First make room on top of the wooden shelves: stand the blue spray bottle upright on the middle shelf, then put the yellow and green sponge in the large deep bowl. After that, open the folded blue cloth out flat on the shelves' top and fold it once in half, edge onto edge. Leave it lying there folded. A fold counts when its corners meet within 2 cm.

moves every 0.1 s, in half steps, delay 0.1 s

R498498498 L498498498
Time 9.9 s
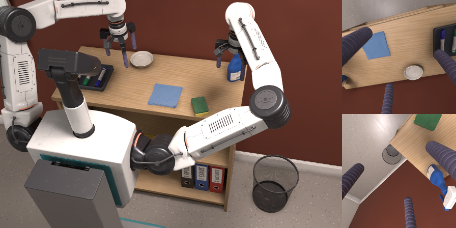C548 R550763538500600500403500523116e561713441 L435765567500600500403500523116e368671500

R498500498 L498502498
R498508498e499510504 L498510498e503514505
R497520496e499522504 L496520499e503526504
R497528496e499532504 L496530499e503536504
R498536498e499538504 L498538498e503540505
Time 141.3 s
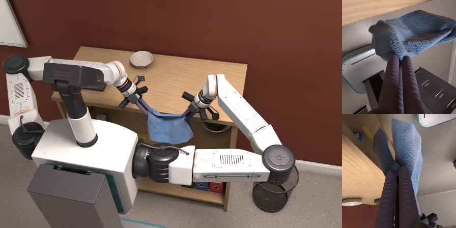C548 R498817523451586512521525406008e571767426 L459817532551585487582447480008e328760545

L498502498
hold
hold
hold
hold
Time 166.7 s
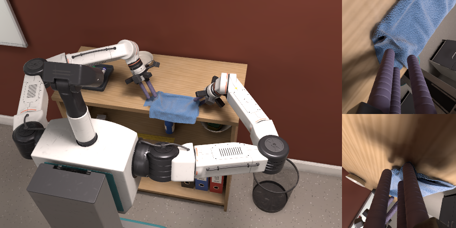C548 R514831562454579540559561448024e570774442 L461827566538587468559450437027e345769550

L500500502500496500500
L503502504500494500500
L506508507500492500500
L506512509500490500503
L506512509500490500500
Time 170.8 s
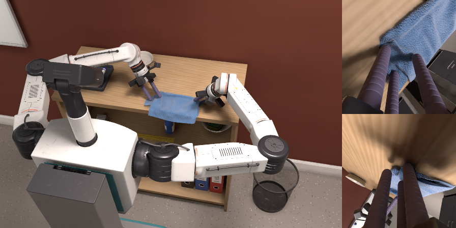C548 R514831562454579540559561448024e570774442 L465832570542586472568450446045e347770550

L503502504498492500500
L501502504500492500506
L501502504500492502500
L501502506500492502506
L501502506500490500500
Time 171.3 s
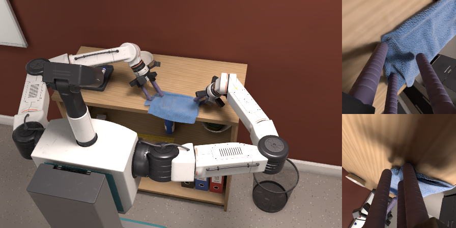C548 R514831562454579540559561448024e570774442 L466832571543587474572450451057e347769550

L501502506500490500504
L501502506500492500500
L501502504500494500500
L501502504500494498500
hold
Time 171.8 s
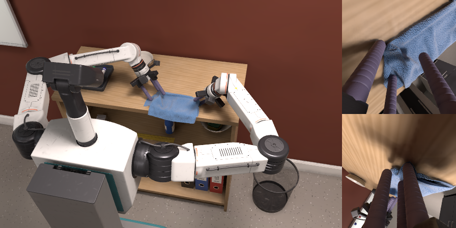C548 R514831562454579540559561448024e570774442 L467832573544587477576450457066e348768550

L498500500502498500500
L498500500502500500503
L498502500502500500503
hold
L498502498
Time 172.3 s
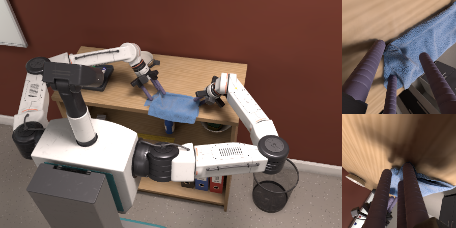C548 R514831562454579540559561448024e570774442 L467832573545587477576450459069e347768550

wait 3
L496496499
L496488499502500498495
L496480501504500497500
R498498498 L496474503507502496487e498498500
L499474504515504495500
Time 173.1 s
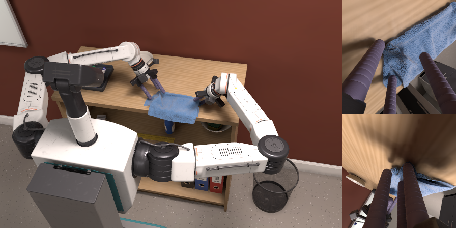C548 R514831562454579540559561448024e570774442 L467829574545587479576450457062e346767550

L502480508521506493491
L502486510527508490500
L504492509529508490491
L504492511530508489500
Re499502504 L504492511530508488491e479514496
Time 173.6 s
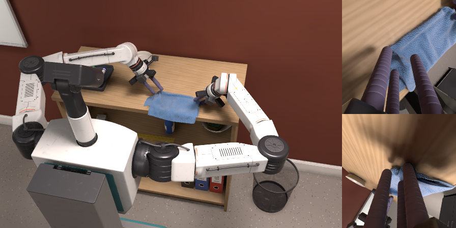C548 R514831562454579540559561448024e570775441 L468825576551586496569457442038e342765549

Re499504504 L504494509530506488500e481518496
L504498509529506490496
L504506507523506491500
L505512505517504492500
L504516501509502496500
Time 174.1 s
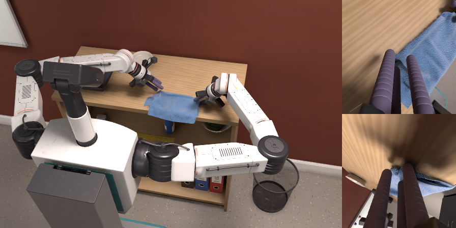C548 R514831562454579540559561448024e570775441 L470826579559580514561467428025e336768548

L502518500
L500516500502500500500
L500510500
hold
hold
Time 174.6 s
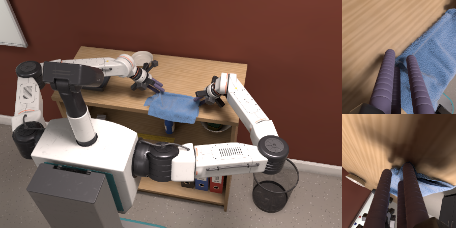C548 R514831562454579540559561448024e570775442 L471830580560579516560469426025e337771548

hold
L498500498
L498502498
L498504498
hold
L498502498
L498504498
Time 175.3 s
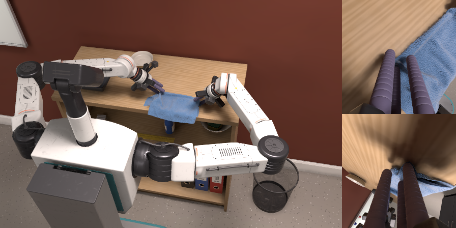C548 R514831562454579540559561448024e570775441 L471831580560579516560469426024e337771548

L498506498
L498508498e502514500
L498498498e500502500
hold
hold
hold
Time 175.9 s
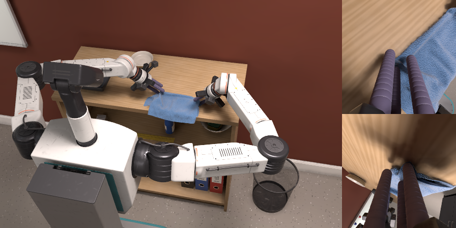C548 R514831562454579540559561448024e570775442 L471831580560579516560469426025e337771548

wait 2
L498500498
L495500497
L493502495
L487502495
L480502494
L476502493
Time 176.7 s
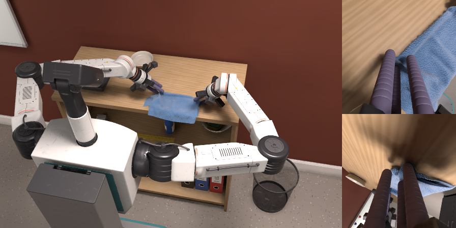C548 R514831562454579540559561448024e570775442 L469831579560578516560469426024e335771548

L474502493
L474502493
L476502493
L478502492
L482502494
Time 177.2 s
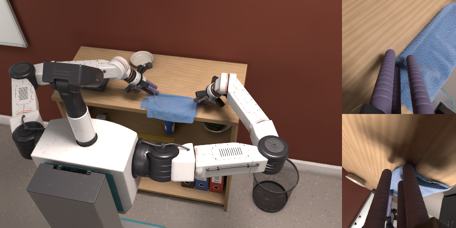C548 R514831562454579540559562448024e570775442 L463831578560578516560469426024e330770546

L489502496
L494502499
L496502499
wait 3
L496502499498500502500
hold
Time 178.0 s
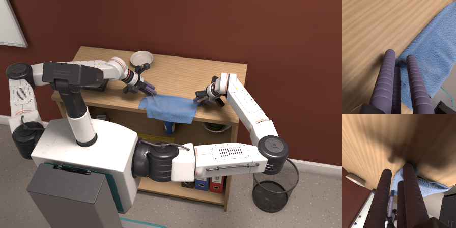C548 R514831562453579540559562448024e570775442 L461831577560578516560469426024e327770545

R497500495 L496502493
R496500489 L493502487
R494500483 L492502479e493506497
R493500477 L492502471e493506497
R492500471 L491502467e493502497
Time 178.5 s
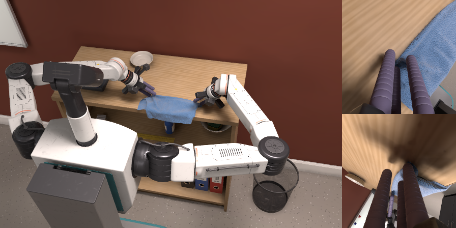C548 R513831560454579540559562448024e570774440 L460831575559579516560469427024e327770545

R491500469 L491502465e489502496
R489500470 L489502466e491504496
R489500470 L489502466
R489500470 L490502463
R491500469 L490502463
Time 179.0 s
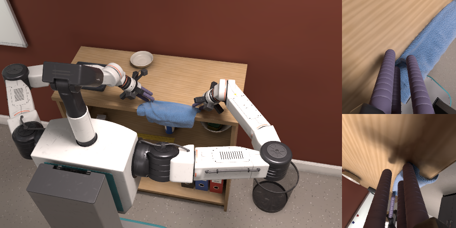C548 R511831552454579541559562448024e571772433 L458831566559579516561469427024e324770544

R492500473 L491502467
R493500477 L490502473
R492500483 L494502481
R496500489 L495502487
hold
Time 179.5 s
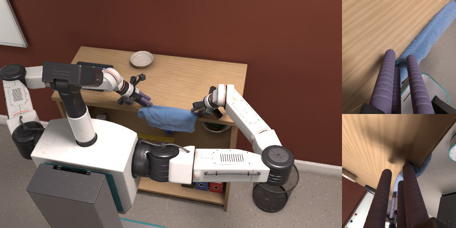C548 R510831546454579541559562448024e571770427 L457831559559579516561469427024e321769543

hold
hold
hold
hold
hold
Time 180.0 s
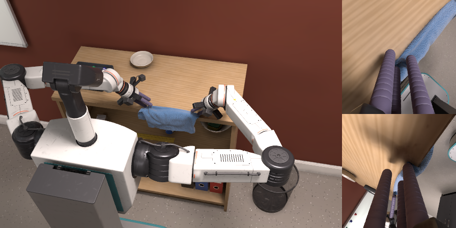C548 R510831545454579540559562448024e571770427 L457831558559579516560469426024e321769543

hold
hold
hold
hold
R501500504 L500502502
R502500510 L504502509e507510503
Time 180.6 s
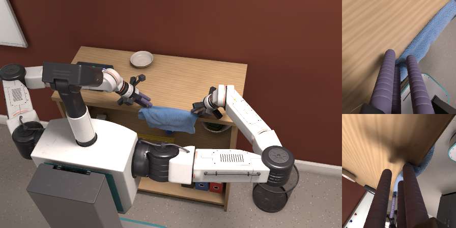C548 R510831545453579540559562448024e571770427 L457831558559579516560469426024e321769543

R507500521 L506502519
R511500532 L510502529
R512500538 L512502538
R513500542 L515502544
R514500546 L516502546e524506509
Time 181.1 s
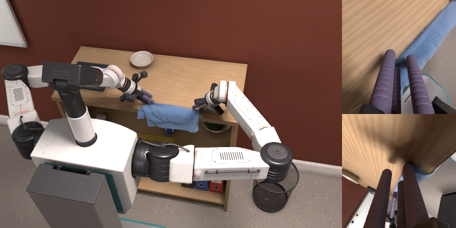C548 R512831552453579540559562448024e571772433 L459831564559579515560469427024e324769544

R514500548502500498500 L516502546e520508508
R514500546 L515502544e522512508
R516500546 L515502544
R516500546 L516502546
R514500546 L516502546
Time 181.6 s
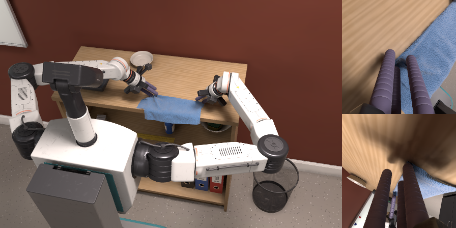C548 R516831564454579540559561448024e570775444 L463831577559579515560469427024e330770546

R514500546 L514502546
R514500546e489516543 L513502544e526514507
R513500542502500500500 L513502540
R511500534 L511502532
R507500525 L507502525
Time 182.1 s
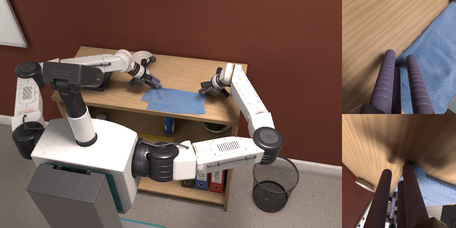C548 R520831577453579540559562448024e567778454 L468831589559579515560469427024e337771548

R503500516 L505502515
R502494508 L502496508
R500488502 L499490504
R498476498 L498478500502500500500
R497464495502500498503 L497466495
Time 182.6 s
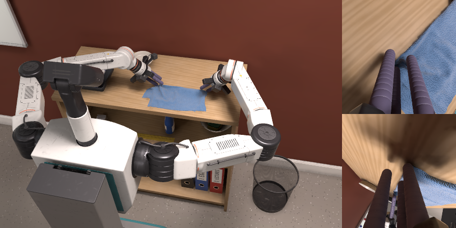C548 R522830581453579540559562448024e566778457 L469830593559579515560469427025e339771549

R494462489505498493503 L496462489507502503500
R490468484506494491507 L496468482511506506507e502482502
R485474477509492484500 L496476472516508509500e502484502
R481482469512490479505 L496484464519510512512e504482501
R476486464515488476500 L498486460523512513500
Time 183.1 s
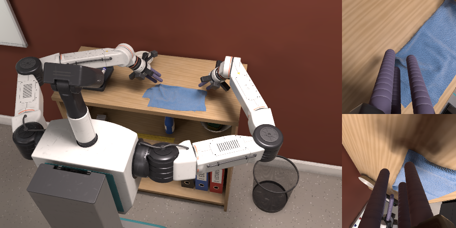C548 R520822577458580543566559453032e568775454 L469823589556580520559478422026e338765549

R475492460515488474506 L497492456526512515506
R475492460515488474500 L497492456526512517500
R475490460515488474505 L497492456526512517505
R474490463515488474500 L499490455526512515500e519478502
R476490462515488474504 L497490456526512515504e519482502
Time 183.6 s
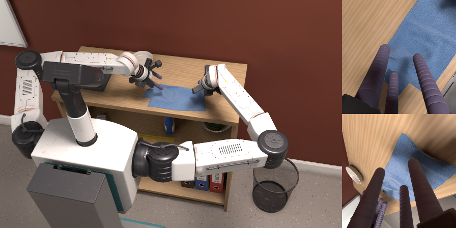C548 R514820567473581551583547470048e570771444 L469820578547582533550506414048e341757549

R478492466513490477500 L496492462523510513500e521480502
R480492472510492481500 L497494468519508512500e521480502
R486494481507492486500 L499494476514506509500e521488502
R489496488504494491500 L499496484508504507500
R494498493 L498498492
